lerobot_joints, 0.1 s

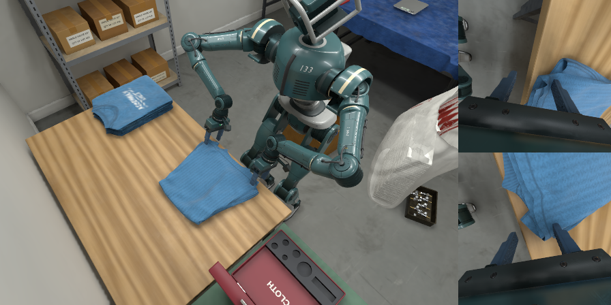R joints 83 47 -119 125 -137 66 4, 388 -178 812, 35 0 -94, 94 -2 35, 66. L joints 81 37 -117 124 -138 71 12, 376 122 810, 35 -1 -93, 93 0 35, 66. Torso joints 398. Base. Camera 904 539 1871, -40 -46 -80, -76 65 0
{"right_j1.pos": 83.4, "right_j2.pos": 47.3, "right_j3.pos": -118.8, "right_j4.pos": 124.9, "right_j5.pos": -136.8, "right_j6.pos": 65.6, "right_j7.pos": 4.4, "right_grip.pos": 60, "left_j1.pos": 80.6, "left_j2.pos": 36.8, "left_j3.pos": -116.6, "left_j4.pos": 124.1, "left_j5.pos": -137.8, "left_j6.pos": 71.1, "left_j7.pos": 11.6, "left_grip.pos": 60, "t1.pos": 398.1, "forward.pos": 0.0, "left.pos": 0.0, "turn_left.pos": 0.0}

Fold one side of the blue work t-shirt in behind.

{"right_j1.pos": 83.0, "right_j2.pos": 47.7, "right_j3.pos": -119.0, "right_j4.pos": 124.8, "right_j5.pos": -137.4, "right_j6.pos": 64.4, "right_j7.pos": 4.0, "right_grip.pos": 60, "left_j1.pos": 80.3, "left_j2.pos": 36.2, "left_j3.pos": -116.5, "left_j4.pos": 123.2, "left_j5.pos": -137.3, "left_j6.pos": 71.3, "left_j7.pos": 11.8, "left_grip.pos": 60, "t1.pos": 398.1, "forward.pos": 0.1, "left.pos": 0.0, "turn_left.pos": 0.0}
